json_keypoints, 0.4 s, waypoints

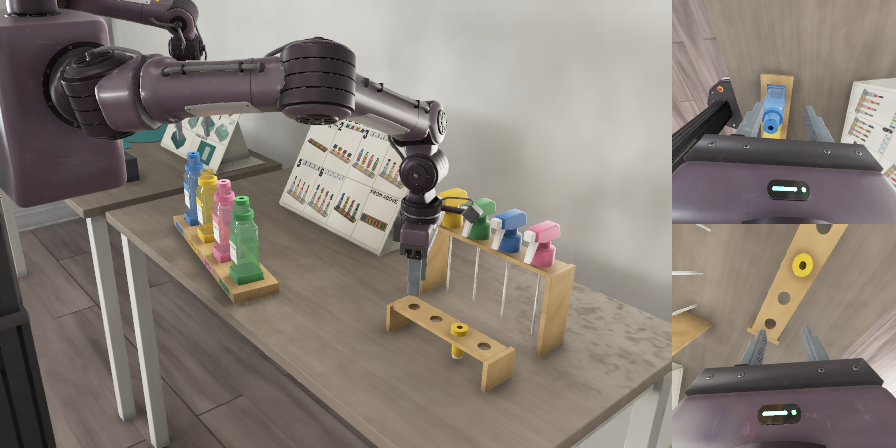R 510 -409 125, -1 0 -100, -83 -56 0, 50. L 476 348 237, 0 0 -100, 98 -18 0, 58. Base. Camera -241 -1119 679, 57 72 -40, 78 -63 0
{"right": {"points": [511.1, -409.2, 245.3, 539.5, -389.1, 125.2, 481.3, -428.3, 125.4]}, "left": {"points": [476.8, 347.9, 357.0, 514.6, 340.5, 236.8, 438.0, 354.9, 237.1]}, "base": [0.0, 0.0, 0.000]}

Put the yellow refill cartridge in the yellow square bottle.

{"right": {"points": [531.6, -500.6, 214.1, 560.5, -481.0, 94.0, 502.3, -520.1, 94.1]}, "left": {"points": [477.0, 347.6, 357.0, 514.8, 340.1, 236.9, 438.2, 354.5, 237.2]}, "base": [0.0, 0.2, 0.000]}
